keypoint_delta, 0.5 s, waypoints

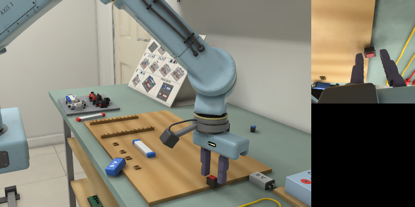R 106 296 568, 0 100 0, 64 0 -77, 30. Base. Camera 333, 0 27 96, 100 0 0

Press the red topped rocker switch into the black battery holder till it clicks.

R502506498500501499500501499 B500500500
